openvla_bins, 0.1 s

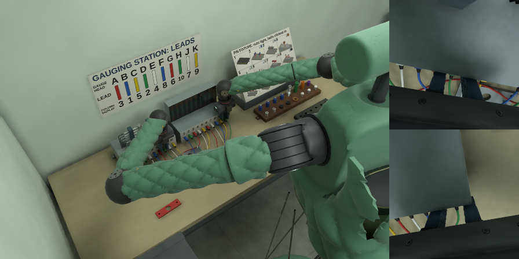R 165 -63 1839, 6 70 71, 84 -42 34, 25. L -156 95 1705, 5 70 71, 84 -42 35, 23. Base. Camera 1332, -5 -69 -72

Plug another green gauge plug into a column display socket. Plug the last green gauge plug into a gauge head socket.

128 128 128 128 128 128 60 128 128 128 128 128 128 60 128 128 128
